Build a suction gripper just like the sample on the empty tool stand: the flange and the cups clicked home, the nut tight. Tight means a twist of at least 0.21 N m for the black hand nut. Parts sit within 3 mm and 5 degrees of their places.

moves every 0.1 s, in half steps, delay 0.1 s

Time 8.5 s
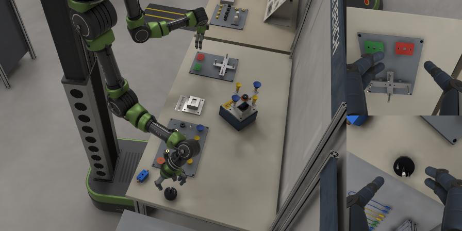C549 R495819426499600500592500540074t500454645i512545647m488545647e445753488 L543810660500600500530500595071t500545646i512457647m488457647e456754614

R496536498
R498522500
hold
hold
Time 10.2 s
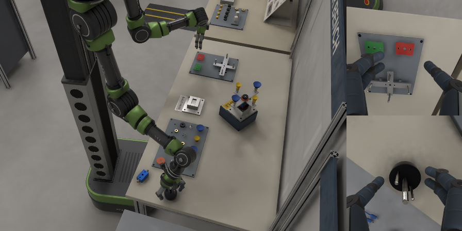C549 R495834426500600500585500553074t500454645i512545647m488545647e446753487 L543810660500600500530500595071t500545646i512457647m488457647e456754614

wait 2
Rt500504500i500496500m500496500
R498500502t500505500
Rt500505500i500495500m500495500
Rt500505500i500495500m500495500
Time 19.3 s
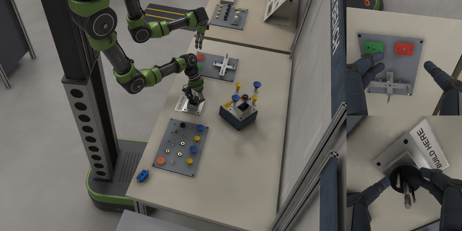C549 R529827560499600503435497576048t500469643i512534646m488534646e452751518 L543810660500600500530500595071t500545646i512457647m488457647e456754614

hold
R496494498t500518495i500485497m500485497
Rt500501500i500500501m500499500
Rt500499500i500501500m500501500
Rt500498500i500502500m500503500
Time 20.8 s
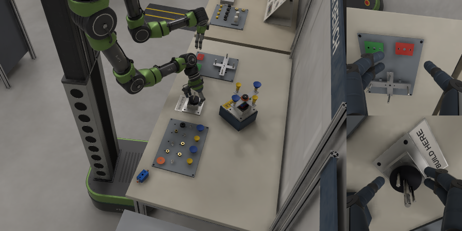C549 R529826560499600502435498576071t500455645i512543646m488544646e452751518 L543810660500600500530500595071t500545646i512457647m488457647e457754614

R492428500
R484408504
R462404511
R438414516
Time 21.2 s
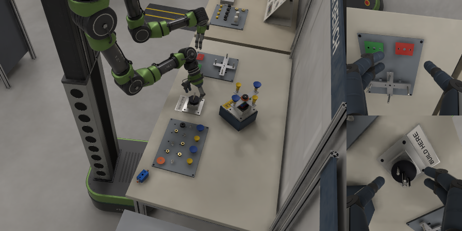C549 R527813560500600503435498576071t500455645i512543646m488544646e449752516 L543810660500600500530500595071t500545646i512457647m488457647e457754614

R417448524
R409488526
R421524522
R442546516
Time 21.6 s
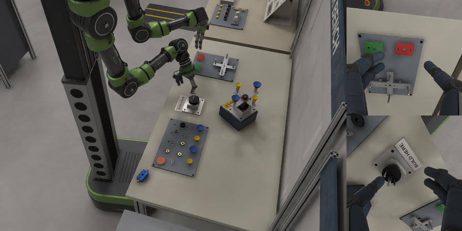C549 R515808564500600502435498576071t500455645i512543646m488544646e444753514 L543810660500600500530500595071t500545646i512457647m488457647e457754614

R466550509
R482546504
R492528500
hold
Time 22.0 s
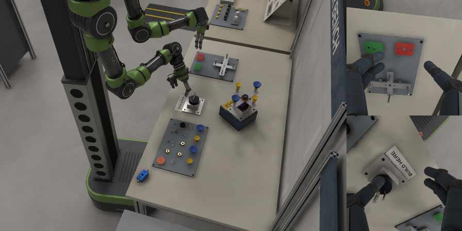C549 R510815566499600502435498576071t500455645i512543646m488544646e442754513 L543810660500600500530500595071t500545646i512457647m488457647e457754614

R496504498
hold
hold
hold
B500500497
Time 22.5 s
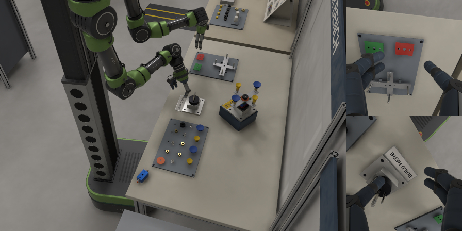C549 R510817566499600502435498576071t500455645i512543646m488544646e441754513 L543810660500600500530500595071t500545646i512457647m488457647e457754614

B502500486
B504499471
B506499456
B507499444
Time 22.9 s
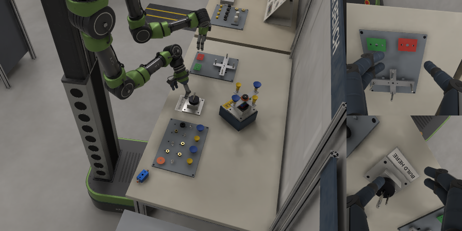C549 R510816562499600502438498578071t500455645i512543646m488544646e440754512 L547810656500600500534500594071t500545646i512457647m488457647e459754612

B509499433
B510498426
B511498423
B510498423
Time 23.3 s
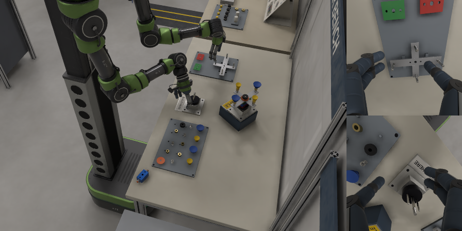C549 R513817544500600503453498588071t500455645i512543646m488544646e435754508 L566810629500600500550500586071t500545646i512457647m488457647e472754603

B510498427
B508498434
B507499445
B506499457
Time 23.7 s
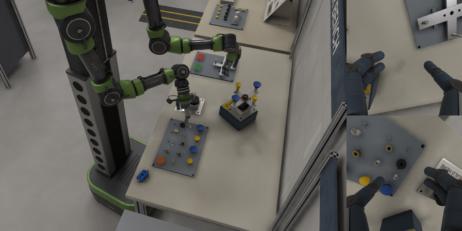C549 R512817523500600503472497596071t500455645i512543646m488544646e428754504 L582810596500600500567500574071t500545646i512457647m488457647e484754589

B504499472
hold
hold
hold
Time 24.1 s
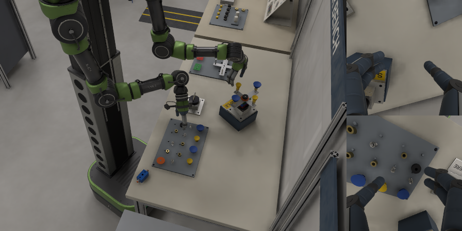C549 R510817514500600503481497598071t500455645i512543646m488544646e425754502 L586810580500600500573500568071t500545646i512457647m488457647e488754583

hold
hold
hold
hold
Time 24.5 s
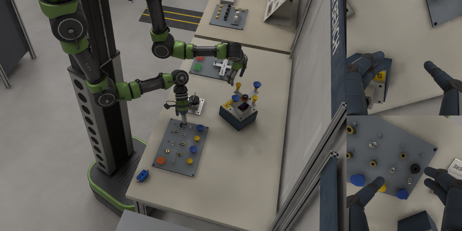C549 R510816515500600502480498598071t500455645i512543646m488544646e425754502 L586810581500600500573500568071t500545646i512457647m488457647e488754583

hold
hold
R486490484500506500500t500505500i500496500m500496500 L488492518500496500500
R475484463500512500500i500495500m500495500 L477486537500492500500
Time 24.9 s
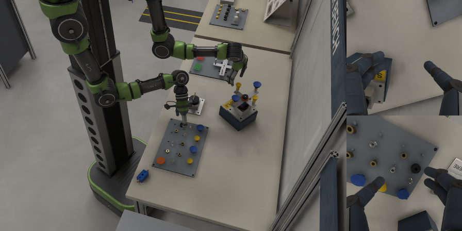C549 R510817515500600503480498598071t500455645i512543646m488544646e425754502 L586810581500600500573500568071t500545646i512457647m488457647e488754583

R458486433498522500500t500506500i500495500m500495500 L462488567500488500500
R444496410498528500500t500505500i500495500m500495500 L450492589500484500500
R435508392498534500500t500505500i500495500m500495500 L439502606500482500500
R429516384498536500500t500500501i500499500m500499500 L437508616500478500500
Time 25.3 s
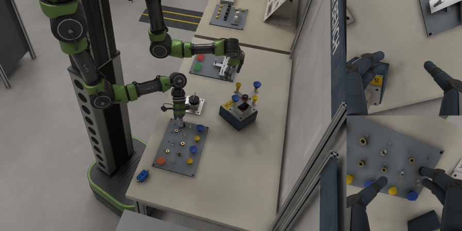C549 R505815506501600502490498599060t500461645i512538646m488539646e420754500 L581808589499600500569501572071t500545646i512457647m488457647e483755584

R429522380498538500500t500508499i500494499m500494499 L435514620502478500500
R429526382496536502500t500501500i500498500m500497500 L435516620502478498500
R433530388496534502500t500508499i500494500m500494500 L435518620502478500500
R439532398496532502500t500498501i500500501m500500501 L435520620502478500500
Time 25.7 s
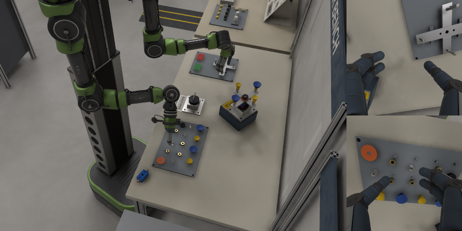C549 R494818488501600502510498599050t500467645i512534646m488534646e410755497 L572810608500600499560501580071t500545646i512457647m488457647e475755585

R448532417498528500500 L435522620502478500500
R458532433498524500500i500502500 L435524620502478500500
R471532457498516500500m500501500 L435524620502478500500
R483528474 L437528618502478500500
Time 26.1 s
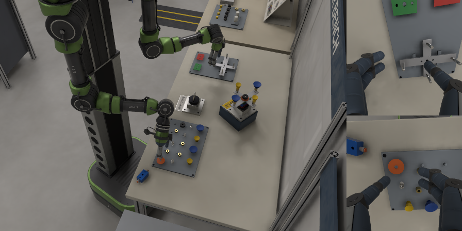C549 R486823473500600501526499596051t500465646i512533647m488533647e405755497 L562814628500600499550501587071t500545646i512457647m488457647e472755583

R492520490498504500500 L437532616502478500500
R496510496 L439534612502480500500
L445536601502482500500
L454536587502484500500
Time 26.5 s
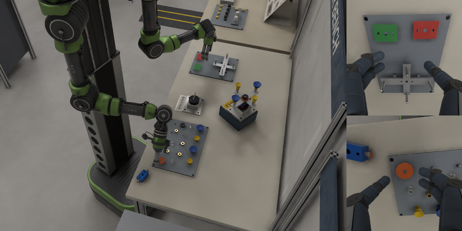C549 R484827469500600500530500595052t500465646i512534646m488534647e405755497 L551820649500600499538501592071t500545646i512457647m488457647e474755583

L464536565502486500500
L475534545502490500500
L485530526
L492522512
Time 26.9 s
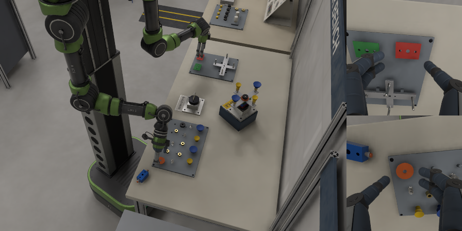C549 R484827469500600500531500595052t500465646i512534646m488534647e405755497 L546825659500600500531500595071t500545646i512457647m488457647e477755585

L496514504
hold
hold
hold
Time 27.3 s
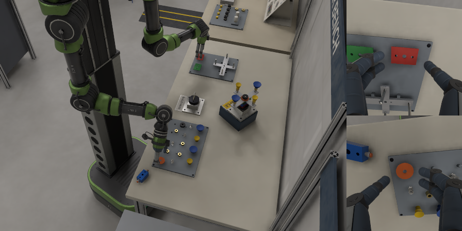C549 R484827469500600500530500595052t500465646i512534646m488534647e405755497 L545828660500600500531500595071t500545646i512457647m488457647e477755586

hold
hold
L498498498
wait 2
L498506498496498500500
L498512498
L498518500494498500500
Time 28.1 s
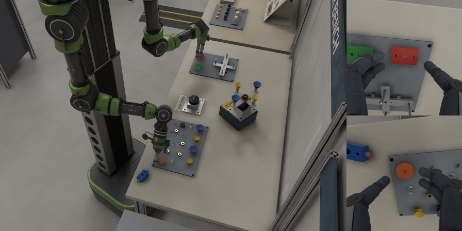C549 R484827469500600500530500595052t500465646i512534646m488534647e405755497 L545829660500600499530501595071t500545646i512457647m488457647e477755586

L498522500
L498524500498500500500
L498526500
L498522500
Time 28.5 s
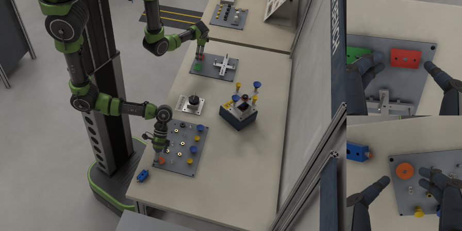C549 R484827469500600500530500595052t500465646i512534646m488534647e405755497 L545832660500600497530503595071t500545646i512457647m488457647e479755587

L498518500
L498512500
L498508500
hold
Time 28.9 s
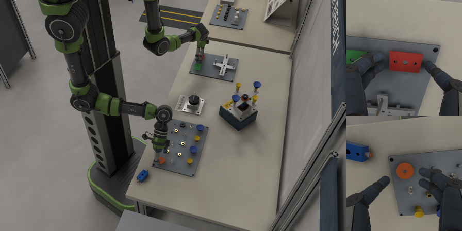C549 R484827469500600500530500595052t500465646i512534646m488534647e405755497 L545835660500600497530503595071t500545646i512457647m488457647e479755588

hold
hold
Lt500496500i500504500m500504500
Lt500493500i500505500m500505500
Lt500496500i500503500m500503500
